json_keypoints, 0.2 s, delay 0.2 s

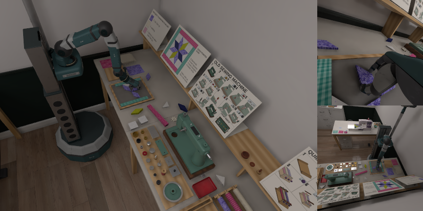R 523 -162 24, 22 22 -95, 71 -70 0, 24, tips 15 19 124, 15 73 126, 6 44 69. Base. Camera 97 -1354 1247, 32 58 -75, 91 -42 7
{"arm": {"points": [497.2, -187.4, 137.9, 507.5, -146.2, 23.6, 538.6, -176.9, 23.7], "thumb": [14.9, 19.5, 124.3], "index": [14.8, 72.6, 125.6], "middle": [6.3, 43.8, 69.2]}, "base": [0.0, 0.0, 0.000]}

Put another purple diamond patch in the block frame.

{"arm": {"points": [497.3, -187.1, 137.9, 505.5, -143.9, 23.5, 540.9, -178.9, 23.6], "thumb": [14.9, 15.3, 124.3], "index": [14.7, 77.1, 125.6], "middle": [6.2, 43.8, 69.8]}}
